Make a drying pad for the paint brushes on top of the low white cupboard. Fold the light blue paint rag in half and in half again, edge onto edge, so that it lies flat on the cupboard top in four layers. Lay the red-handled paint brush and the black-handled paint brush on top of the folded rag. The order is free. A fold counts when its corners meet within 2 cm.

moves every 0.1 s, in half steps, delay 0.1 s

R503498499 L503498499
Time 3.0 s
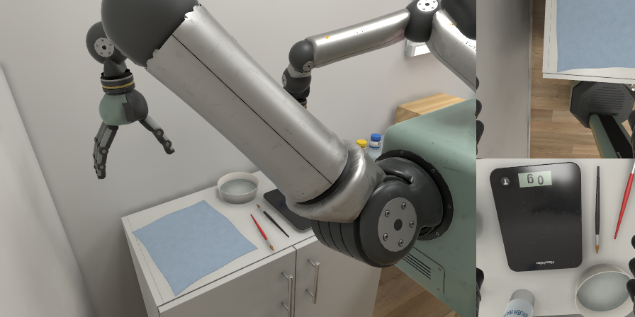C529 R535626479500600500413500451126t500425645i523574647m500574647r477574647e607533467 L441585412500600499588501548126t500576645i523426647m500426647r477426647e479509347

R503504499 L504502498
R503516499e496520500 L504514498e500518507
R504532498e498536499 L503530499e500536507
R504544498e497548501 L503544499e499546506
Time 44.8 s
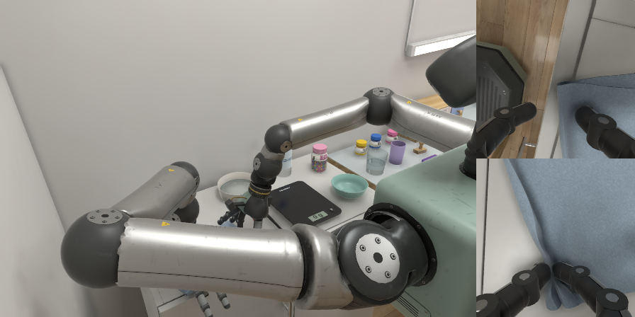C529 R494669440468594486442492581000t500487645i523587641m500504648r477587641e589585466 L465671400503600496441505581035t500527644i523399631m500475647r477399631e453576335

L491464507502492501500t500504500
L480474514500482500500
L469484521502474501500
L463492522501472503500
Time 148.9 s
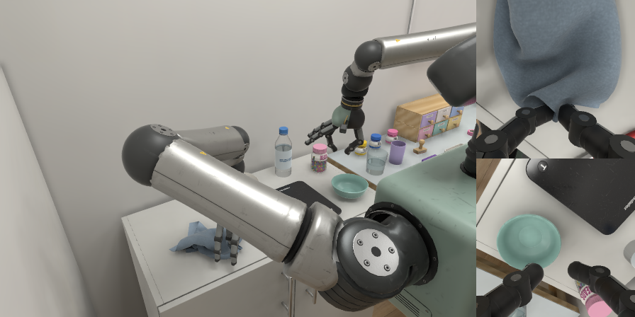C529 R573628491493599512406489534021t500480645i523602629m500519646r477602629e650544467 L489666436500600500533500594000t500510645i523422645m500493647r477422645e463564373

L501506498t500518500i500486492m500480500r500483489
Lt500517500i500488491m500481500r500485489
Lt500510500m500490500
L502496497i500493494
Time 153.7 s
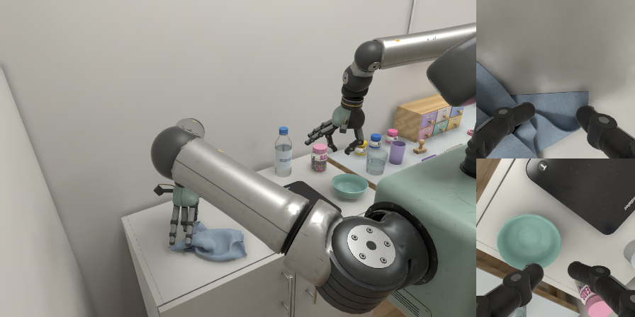C529 R573628491493599512406489534021t500480645i523602629m500519646r477602629e651544467 L455669459500600499520501598036t500527645i523398629m500474647r477399631e470573390

L503512499
L501510498
hold
Lm500501500
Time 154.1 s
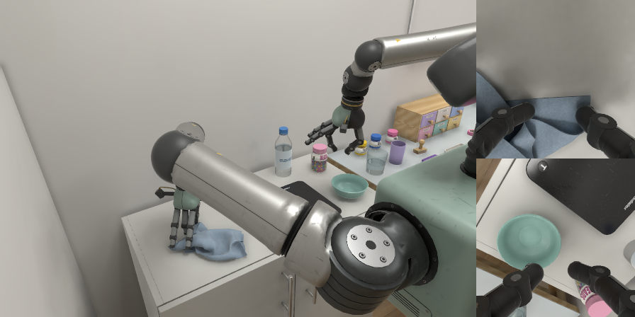C529 R573628491493599512406489534021t500480645i523602629m500519646r477602629e651544467 L455672459500600499521501598036t500527645i523398629m500474646r477399631e469574391

hold
hold
Lt500499501r500498498
Lt500496501m500504501
L501506498
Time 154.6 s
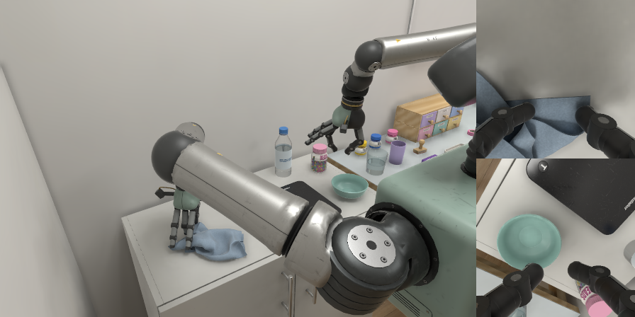C529 R573628491493599512406489534021t500480645i523602629m500519646r477602629e650544467 L455672459500600499521501598035t500527644i523398629m500474646r477399631e469574391

L500506496t500495500m500504500
Lt500495500m500505500
Lt500495500m500505500
Lt500495500
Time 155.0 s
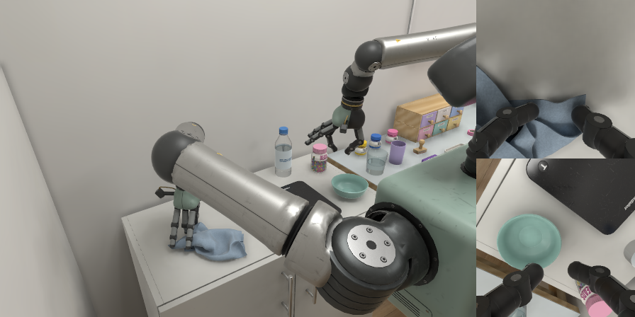C529 R573628491493599512406489534021t500480645i523602629m500519646r477602629e650544467 L455672459500600499521501598027t500523645i523398629m500478646r477400632e469574391

Lt500495500m500504500
Lt500495500m500504500
Lt500496500m500504500
Lt500496500m500504500
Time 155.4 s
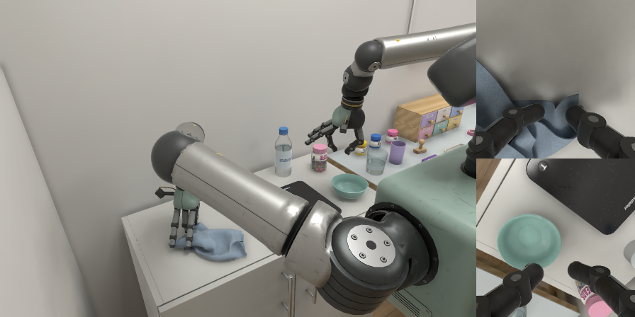C529 R573628491493599512406489534021t500480645i523602629m500519646r477602629e651544467 L455672459500600499521501598017t500517645i523398629m500483646r477400632e469574390

Lt500496500m500504500
Lm500504501
Lt500497501m500504501
Lt500497501m500504501
Lt500497501m500504501
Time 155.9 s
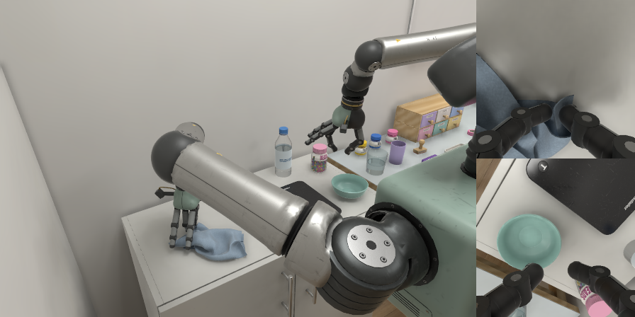C529 R573628491493599512406489534021t500480645i523602629m500519646r477602629e651544467 L455672459500600499521501598004t500512644i523398629m500490646r477400632e469574390

Lt500496500m500505500
Lt500495500m500506500
Lt500497499m500505498
Lt500490496i500504503m500515493r500500499
Lt500483492i500506505m500525487r500503502
Lt500482491i500506505m500527485r500506504
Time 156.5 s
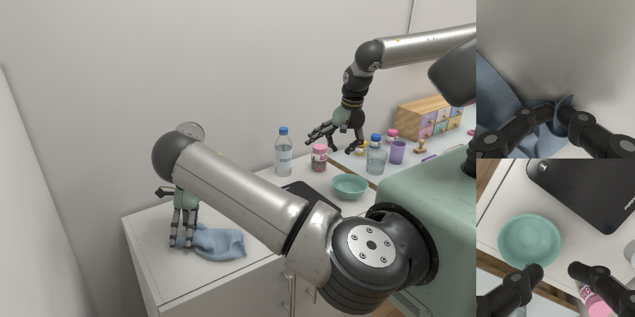C529 R573628491493599512406489534021t500480645i523602629m500519646r477602629e650544467 L455672459500600499521501598000t500510645i523400631m500492647r477402633e469574391

Lt500482491i500506505r500505504
Li500506505r500503502
Li500507505r500502501
Li500507504
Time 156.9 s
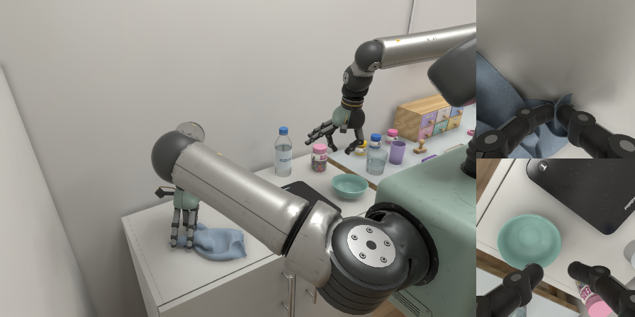C529 R573628491493599512406489534021t500480645i523602629m500519646r477602629e650544467 L455672459500600499521501598000t500510645i523407637m500493647r477409639e469574391

Li500507504r500504502
Li500507504r500505503
Li500507504r500506503
Li500507504r500506503
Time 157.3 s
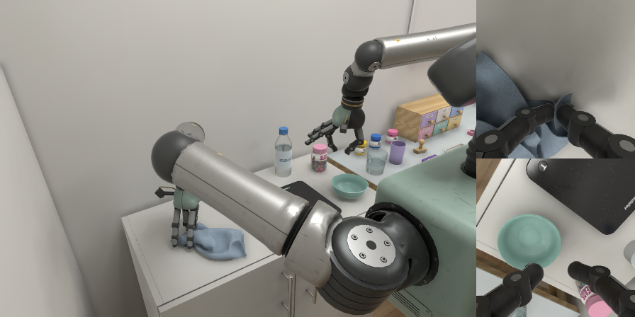C529 R573628491493599512406489534021t500480645i523602629m500519646r477602629e650544467 L455672459500600499521501598000t500510645i523415642m500493647r477414641e469574391

hold
Li500504501r500505502
hold
Li500502500r500504502
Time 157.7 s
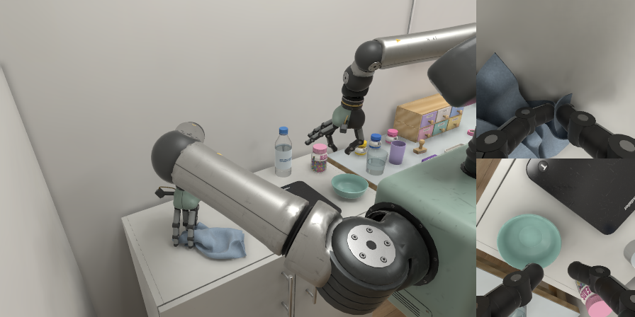C529 R573628491493599512406489534021t500480645i523602629m500519646r477602629e651544467 L455672459500600499521501598000t500510645i523422645m500493647r477420644e469574391

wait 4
L500506496
L500500496
L500492496
L502480497
L502468497
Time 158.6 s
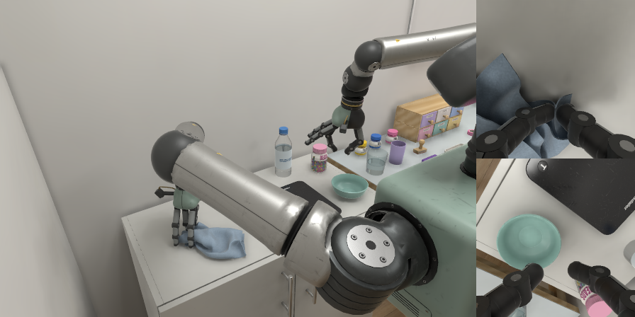C529 R573628491493599512406490534021t500480645i523602629m500519646r477602629e651544467 L455671459500600499521501598000t500510645i523423645m500493647r477422645e469574390

L502464497
L501464498
L503470499
L503478499
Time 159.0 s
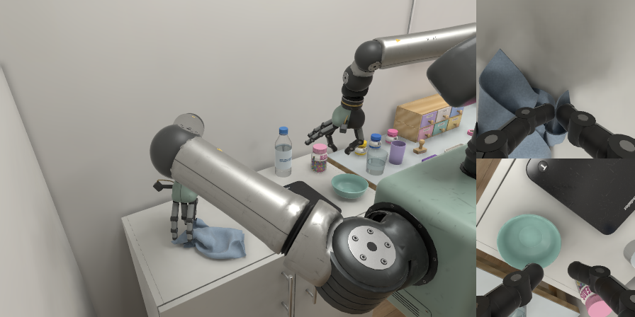C529 R573628491493599512406489534021t500480645i523602629m500519646r477602629e651544467 L455664459500600499521501598000t500510645i523423645m500493647r477422645e470570389

L501486498
hold
hold
hold
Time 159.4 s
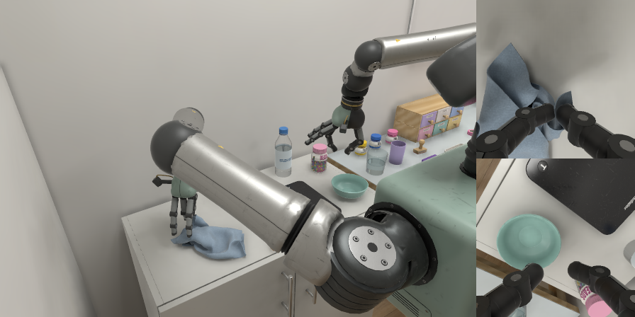C529 R573628491493599512406489534021t500480645i523602629m500519646r477602629e651544467 L455661459500600499521501598000t500510645i523423645m500493647r477422645e470569389

hold
hold
hold
hold
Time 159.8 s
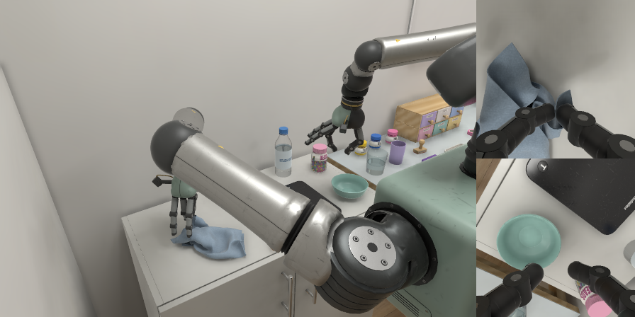C529 R573628491493599512406489534021t500480645i523602629m500519646r477602629e651544467 L455661459500600499521501598000t500510645i523423645m500493647r477422645e470569389

hold
hold
hold
hold
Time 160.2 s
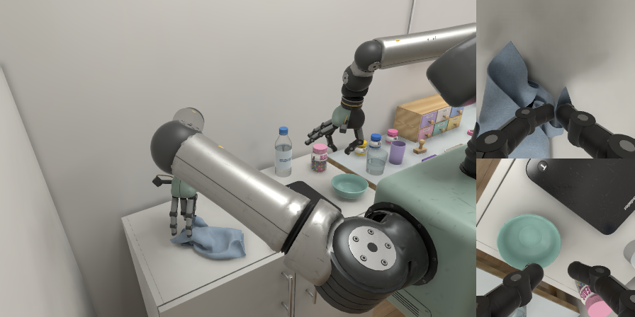C529 R573628491493599512406489534021t500480645i523602629m500519646r477602629e651544467 L455661459500600499521501598000t500510645i523423645m500493647r477422645e470569389

hold
hold
hold
hold
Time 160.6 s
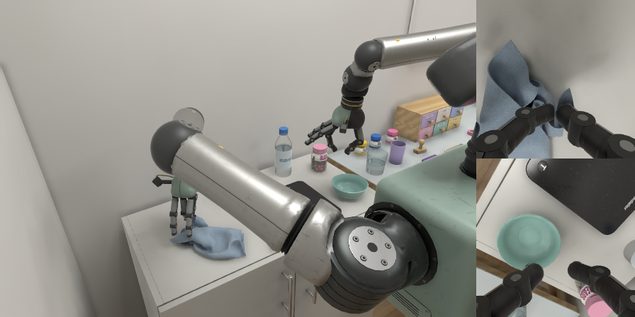C529 R573628491493599512406489534021t500480645i523602629m500519646r477602629e651544467 L455661459500600499521501598000t500510645i523423645m500493647r477422645e470569389

hold
hold
hold
hold
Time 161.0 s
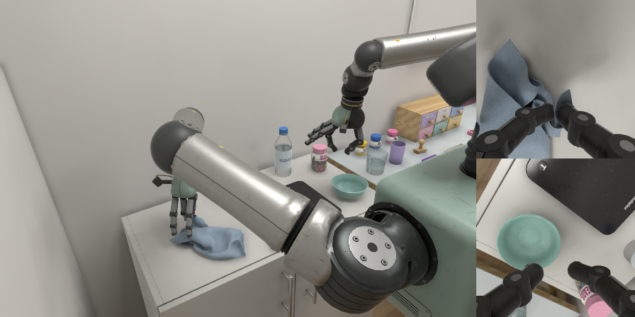C529 R573628491493599512406489534021t500480645i523602629m500519646r477602629e651544467 L455661459500600499521501598000t500510645i523423645m500492647r477422645e470569389

hold
hold
hold
R501498498
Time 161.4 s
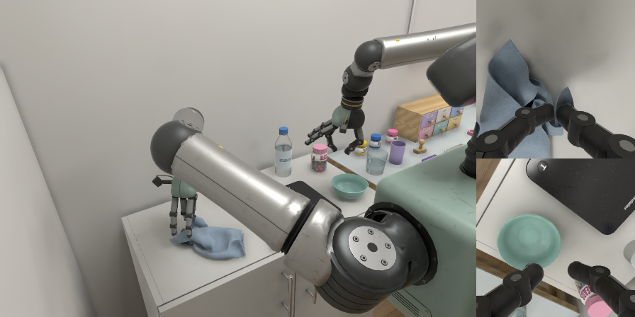C529 R573628491493599512406489534021t500480645i523602629m500519646r477602629e651544467 L455661459500600499521501598000t500510645i523423645m500492647r477422645e470569389

R501490498e495490501 L501490498e501494505
R501476498e495476501 L501476498e501480505
R502462497e495462501 L504462498e503466507
R502452497e496458500 L504452498e504458505
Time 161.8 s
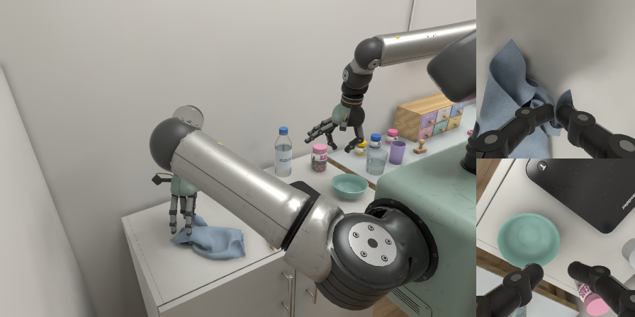C529 R573625491493599512406489534021t500480645i523602629m500519646r477602629e651541467 L455659459500600499521501598000t500510645i523423645m500492647r477422645e470566389

R501444498e494454499 L501444498e506454506
R501448498e496458500 L501448498e504458505
R501454498e495460501 L501454498e503460507
R503460499e495460501 L501458498e503462507
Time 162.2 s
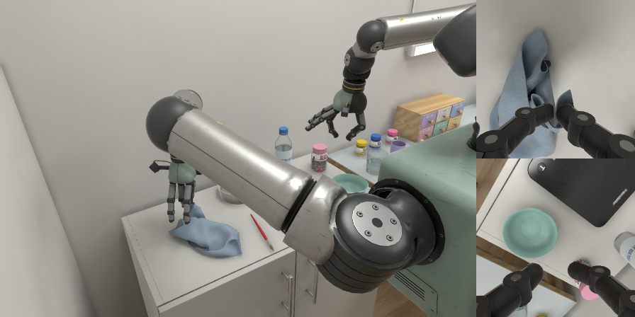C529 R573615491493599512406489534021t500480645i523602629m500519646r477602629e651531467 L455648459500600499521501598000t500510645i523423645m500492647r477422645e470556389

R503460499e495460501 L503458499e503464507
R501458498e495460501 L504458498e503462507
R501456498e495460501 L502456497e503460507
R502458497e493462503 L502458497e503464507
